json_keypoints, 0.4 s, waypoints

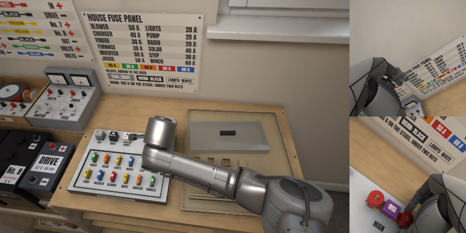R 694 -122 56, -1 0 -100, 100 -10 -1, 17, tips 15 27 134, 17 74 136, 7 47 79, -11 43 71. L 688 70 619, 0 0 -100, -100 0 0, 104, tips 9 10 133, 25 -112 135, 7 -113 135, -11 -113 131. Base. Camera 257 -187 711, 65 4 -76, 2 -100 -3
{"right": {"points": [695.3, -121.1, 175.9, 675.5, -119.7, 56.1, 712.6, -123.3, 55.7], "thumb": [14.7, 27.2, 134.0], "index": [16.7, 74.5, 135.6], "middle": [7.2, 46.7, 78.6], "ring": [-11.0, 43.3, 70.7]}, "left": {"points": [688.3, 69.8, 739.0, 626.3, 69.9, 619.1, 750.0, 69.9, 618.9], "thumb": [8.8, 9.9, 133.1], "index": [24.9, -112.5, 134.8], "middle": [6.5, -112.6, 135.3], "ring": [-11.3, -113.2, 131.3]}, "base": [0.0, 0.0, 0.000]}

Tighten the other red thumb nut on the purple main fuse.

{"right": {"points": [696.0, -123.7, 178.1, 678.3, -130.8, 58.2, 711.7, -114.7, 58.0], "thumb": [15.3, 27.9, 134.0], "index": [16.6, 74.2, 135.5], "middle": [7.1, 46.8, 79.9], "ring": [-11.0, 43.4, 70.9]}, "left": {"points": [688.7, 69.2, 738.8, 626.6, 69.3, 619.0, 750.3, 69.3, 618.7]}, "base": [-0.1, 0.0, 0.000]}
